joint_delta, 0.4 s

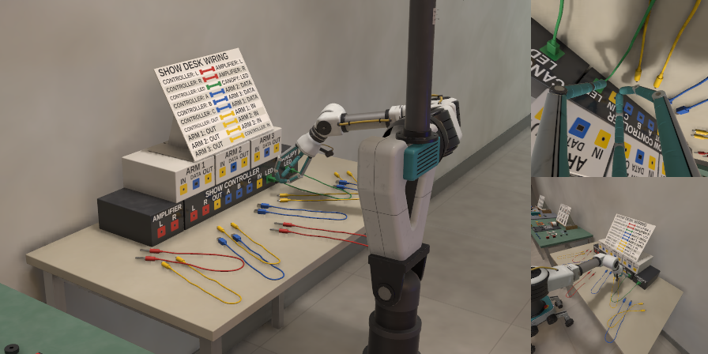R joints 65 74 -75 90 79 -42 -89, 690 -533 59, 59 13 -80, -27 96 -4, 20, tips 0 -35 200, 6 3 199, -6 3 200. Torso joints 351. Base. Camera -625 1408 940, 54 -76 -35, -81 -58 1

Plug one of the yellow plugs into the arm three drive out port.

R502514519505636437217499i500500500m500500499 B500500500
